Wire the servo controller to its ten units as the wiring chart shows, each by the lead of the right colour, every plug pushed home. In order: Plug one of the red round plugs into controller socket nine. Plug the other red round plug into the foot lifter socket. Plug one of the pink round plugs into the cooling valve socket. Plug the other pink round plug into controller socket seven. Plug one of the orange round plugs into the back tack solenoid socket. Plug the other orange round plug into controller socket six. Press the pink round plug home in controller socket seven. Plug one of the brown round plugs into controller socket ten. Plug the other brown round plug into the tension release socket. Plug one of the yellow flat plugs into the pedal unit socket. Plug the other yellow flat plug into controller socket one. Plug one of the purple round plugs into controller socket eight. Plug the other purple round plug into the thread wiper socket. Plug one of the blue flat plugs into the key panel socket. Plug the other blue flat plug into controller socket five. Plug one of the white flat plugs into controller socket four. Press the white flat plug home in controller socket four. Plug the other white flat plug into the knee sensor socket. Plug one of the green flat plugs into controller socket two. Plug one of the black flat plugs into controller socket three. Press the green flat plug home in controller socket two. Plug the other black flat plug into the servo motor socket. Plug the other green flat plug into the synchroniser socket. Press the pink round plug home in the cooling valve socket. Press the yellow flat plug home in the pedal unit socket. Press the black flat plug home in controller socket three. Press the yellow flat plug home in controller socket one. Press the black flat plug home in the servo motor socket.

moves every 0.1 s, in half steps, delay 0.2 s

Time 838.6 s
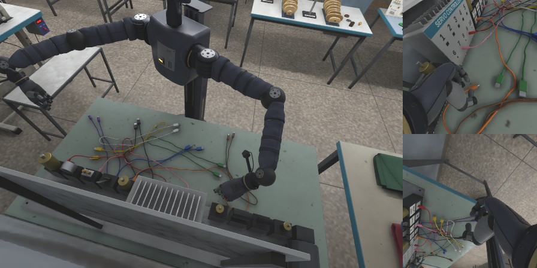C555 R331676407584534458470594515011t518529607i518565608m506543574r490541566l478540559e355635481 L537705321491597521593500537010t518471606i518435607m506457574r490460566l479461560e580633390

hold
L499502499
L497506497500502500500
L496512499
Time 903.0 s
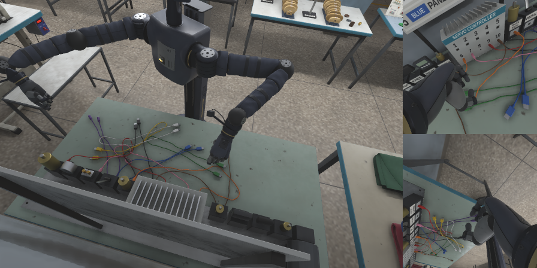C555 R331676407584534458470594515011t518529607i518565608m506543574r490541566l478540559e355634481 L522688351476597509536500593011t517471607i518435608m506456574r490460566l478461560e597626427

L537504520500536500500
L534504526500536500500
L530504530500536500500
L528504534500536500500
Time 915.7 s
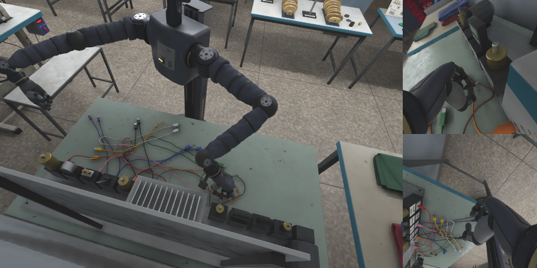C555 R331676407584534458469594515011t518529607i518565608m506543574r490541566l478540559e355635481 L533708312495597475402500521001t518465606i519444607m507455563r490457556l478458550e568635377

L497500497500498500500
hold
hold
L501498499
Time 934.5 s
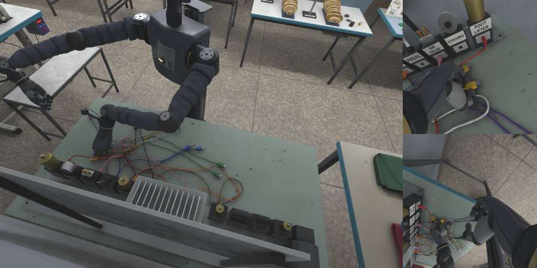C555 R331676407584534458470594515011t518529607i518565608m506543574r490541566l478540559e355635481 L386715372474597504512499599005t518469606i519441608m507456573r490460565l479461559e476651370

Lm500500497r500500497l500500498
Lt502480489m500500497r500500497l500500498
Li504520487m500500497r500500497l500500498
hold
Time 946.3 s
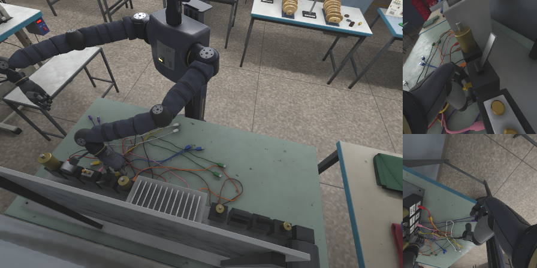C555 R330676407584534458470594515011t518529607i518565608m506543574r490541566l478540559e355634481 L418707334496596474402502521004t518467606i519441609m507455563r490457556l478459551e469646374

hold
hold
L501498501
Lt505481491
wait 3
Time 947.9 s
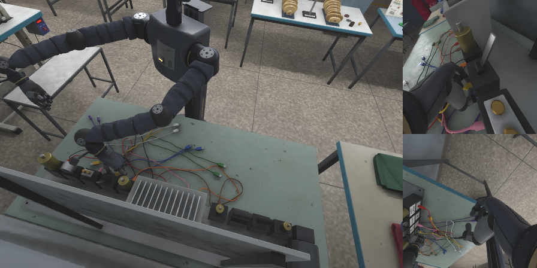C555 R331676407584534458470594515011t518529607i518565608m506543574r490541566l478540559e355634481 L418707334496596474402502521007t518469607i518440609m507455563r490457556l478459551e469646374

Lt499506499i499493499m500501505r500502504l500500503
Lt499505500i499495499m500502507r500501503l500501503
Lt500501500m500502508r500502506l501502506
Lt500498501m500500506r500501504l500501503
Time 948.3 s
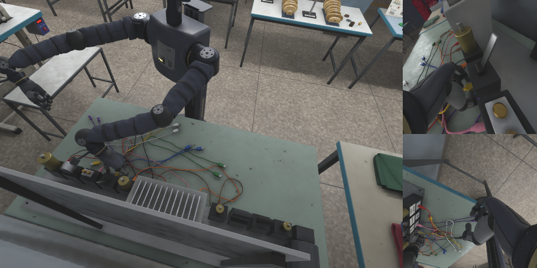C555 R331676407584534458470594515011t518529607i518565608m506543574r490541566l478540559e355634481 L418707334496596474402502520016t517475606i518433608m507456567r490458559l478459553e469646374

Lt500498500r500500504l500500503
Lm499499502r500500502l500500502
L500498500r500500502
L500494500m500500501r500500502
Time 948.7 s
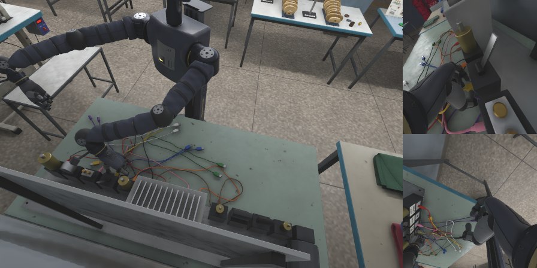C555 R331676407584534458470594515011t518529607i518565608m506543574r490541566l478540559e355634481 L418707334496596474402502520014t517474607i517433608m506456573r490459564l478460558e469646374

L501490501r500500502l500500501
L501486501r500501501
L500482503
L500478506l501501501
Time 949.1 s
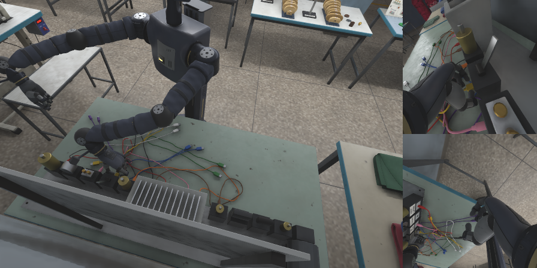C555 R331676407584534458470594515011t518529607i518565608m506543574r490541566l478540559e355634481 L418705334496596474402502521014t517474606i517432608m506456574r490459566l478460559e470646373

L503476509
L504472513
L506470520e511480489
L507474527e513470487
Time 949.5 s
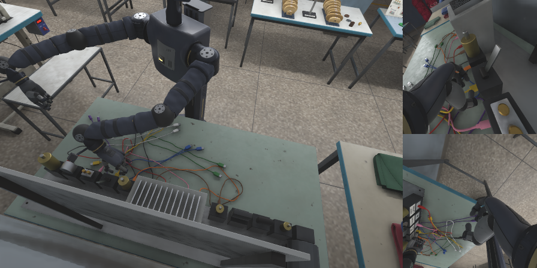C555 R331676407584534458470594515011t518529607i518565608m506543574r490541566l478540559e355634481 L419700336496596474402502521014t517474606i517432608m506456574r490460566l479461560e471643372

L508480531e511468489
L506488520e506480494
hold
L501502501
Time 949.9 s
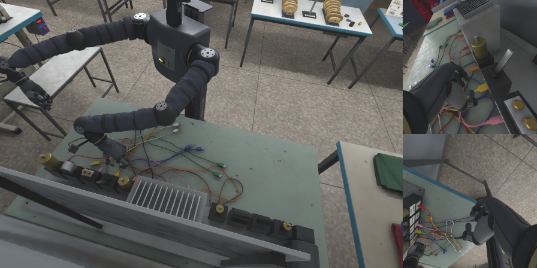C555 R331676407584534458470594515011t518529607i518565608m506543574r490541566l478540559e355634481 L420695341496596473402502521014t517474606i517432608m506456574r490460566l479461560e473638370

hold
L499500501t500496500i500504500
L496498504500504500500t500495500i500505500
L491498511501510501500i500505500
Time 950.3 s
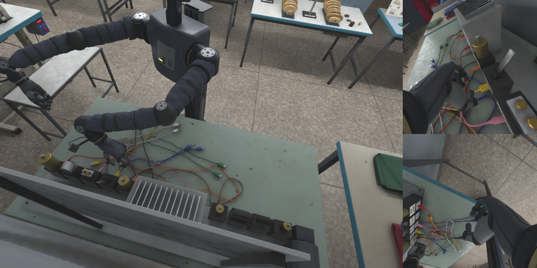C555 R331676407584534458470594515011t518529607i518565608m506543574r490541566l478540559e355634481 L420696341496596474402502520013t517473606i517433608m506456574r490460566l479461560e473638370

L486496517501516501500i501505500
L482496518500520500500t500499500
L476494524500526500500t500498500
L472494528501530501500t500497500i500501500
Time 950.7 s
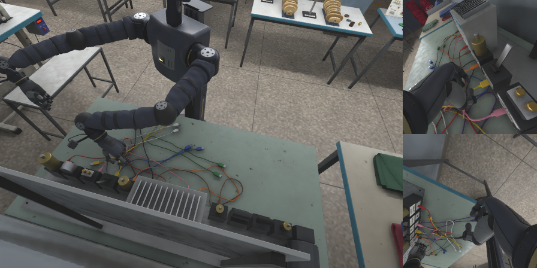C555 R331676407584534458470594515011t518529607i518565608m506543574r490541566l478540559e355634481 L417695344493597475405501531006t517468606i518440608m506456574r490460566l479461560e473637370

L470496530501532501500t500499499i500503499
L470496527501532501500t501495497i501507497m500500498r500499498l500499498
L467500521501532501500t500500499i500501499m499500500r500499500l500499500
L465504515500532500500t500500501i499497501m500500501r500500501e489492506
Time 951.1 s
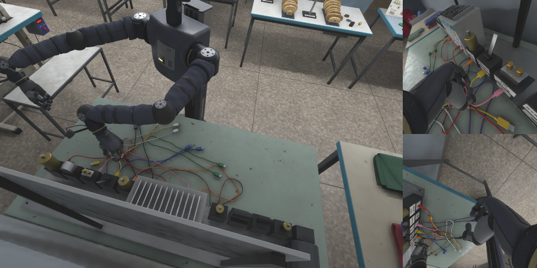C555 R331676407584534458470594515011t518529607i518565608m506543574r490541566l478540559e355634481 L410694350487597478414500552000t517465605i519443607m506456573r490460565l479461559e473636370

L463506511500532500500i499496502l500500501e487492507
L462508507500530500500e490494507
L463510503501530501500
L463514503500532500500
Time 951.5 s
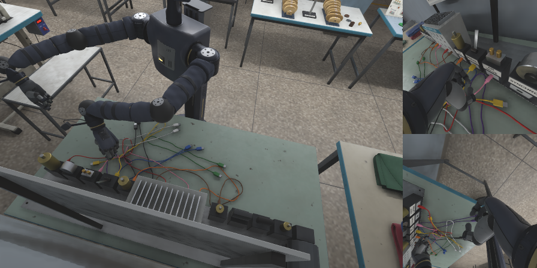C555 R331675407584534458470594515011t518529607i518565608m506543574r490541566l478540559e355634481 L402695353482597482429500570002t517465606i518441608m506456574r490460566l479460560e470635371

L462510501500532500500
L463512503500532500500
L465516501500532503500
L469522500500530503500
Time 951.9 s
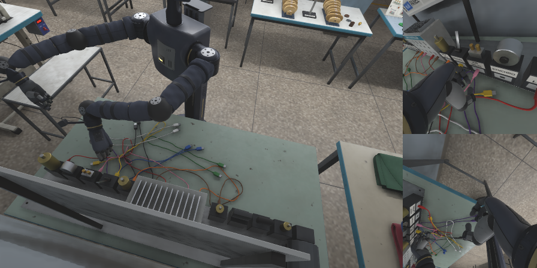C555 R331676407584534458470594515011t518529607i518565608m506543574r490541566l478540559e355634481 L394698354479597487447500585002t517465606i518441608m507456574r490460566l479460560e469635373

L477532497500528500500
L484540496500526500500e504512499
L492538494500518500500
L497530497500512500500
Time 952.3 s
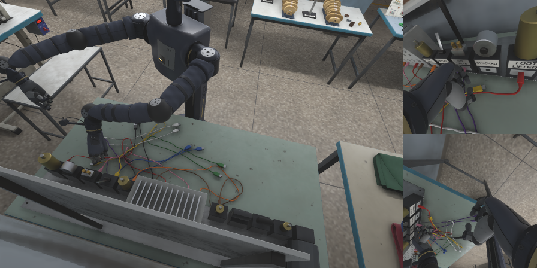C555 R331676407584534458470594515011t518529607i518565608m506543574r490541566l478540559e355634481 L388705353476597492466500594002t517465606i518441608m507456574r490460566l479460560e469638373

L499524499499508501500
L500516497499506501500
hold
L500502500
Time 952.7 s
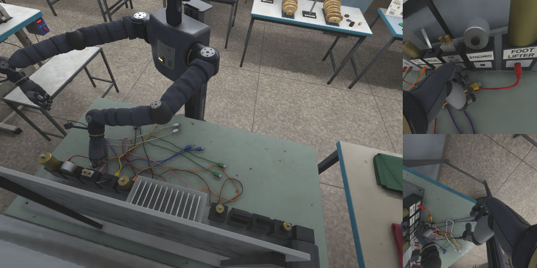C555 R331676407584534458470594515011t518529607i518565608m506543574r490541566l478540559e355634481 L388710353476597493473500596002t517465606i518441608m507456574r490460566l479460560e469640373

L500500500
hold
Lt500504500i499496500
L501500499501500501500t500507501i499493500
L500502497
L499504499t500503500
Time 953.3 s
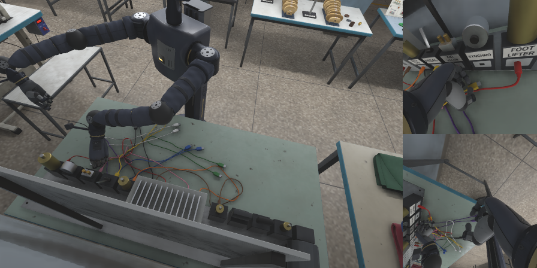C555 R331676407584534458470594515011t518529607i518565608m506543574r490541566l478540559e355634481 L388710353476597493473500596005t517467606i518439608m507456574r490460566l479460560e470641372

L499504499
L500504497
L500506497
hold
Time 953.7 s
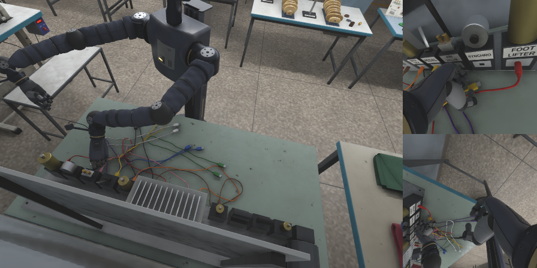C555 R331676407584534458470594515011t518529607i518565608m506543574r490541566l478540559e355634481 L388711352475597493473500596012t517472606i517434608m507456574r490460566l479460560e470641373

hold
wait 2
L500502500
L500504500
L499506501
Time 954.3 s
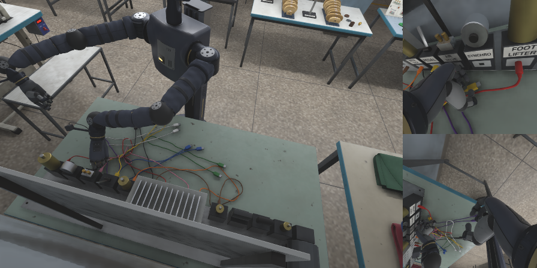C555 R331676407584534458470594515011t518529607i518565608m506543574r490541566l478540559e355634481 L388712352475597493473500596012t517472606i517434608m507456574r490460566l479460560e470642373

L499506501501502501500
L499506501
L501506501500502500500t500501500l500501500
L501506501
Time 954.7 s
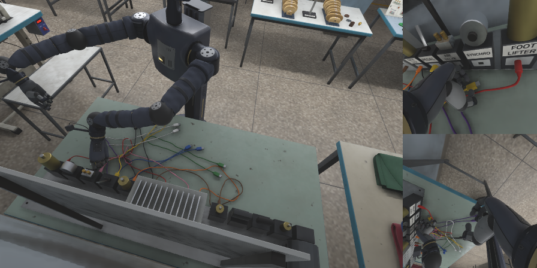C555 R331676407584534458470594515011t518529607i518565608m506543574r490541566l478540559e355634481 L387713352475597494474499597012t517472606i517434608m507456574r490460566l479460560e470642373

L501506501
L500506500
L500508500
L500508500l501500500
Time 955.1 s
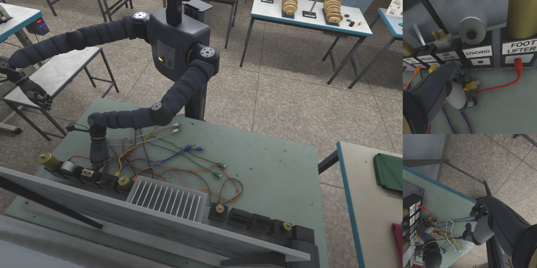C555 R331676407584534458470594515011t518529607i518565608m506543574r490541566l478540559e355634481 L387714352475597494475499597012t517472606i517434608m507456574r490460566l479461560e470643373

L500508500
L500508500
L500500500
Lt500500501r499499499
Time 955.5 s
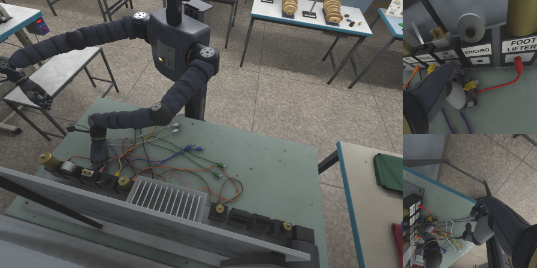C555 R331676407584534458470594515011t518529607i518565608m506543574r490541566l478540559e355634481 L387715352475597494475499597012t517472606i517434608m507456574r490460566l479461560e469643373

hold
hold
Ll500499499
hold
Lt500495500i501505500r501500501
